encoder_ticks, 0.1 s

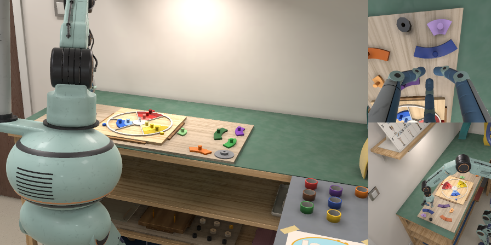R joints -28 51 72 -5 50 65, 525 288 76, -1 0 -100, 83 -56 -1, 21, tips 0 -19 147, 16 9 146, -16 9 147. Torso joints 266. Base. Camera -1238 -747 734, 89 29 -36, 32 -95 2
1735,2628,2869,1991,2617,2784,21,0,-19,147,16,9,146,-16,9,147,266,0,0,2048

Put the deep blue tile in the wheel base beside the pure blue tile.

1719,2681,2777,1991,2650,2916,21,0,-19,146,16,9,146,-16,9,147,266,0,0,2048
